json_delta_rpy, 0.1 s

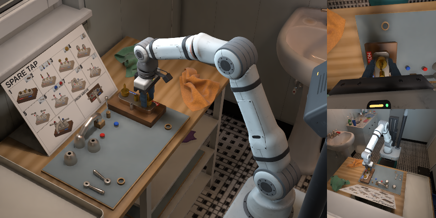R 603 -93 88, 1 0 -100, -6 100 0, 39. Base. Camera -123 968 1215, 39 -63 -67, -84 -54 1

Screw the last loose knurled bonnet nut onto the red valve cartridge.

{"arm": {"rotation": {"roll": 0.0, "pitch": 0.0, "yaw": 11.8}}}
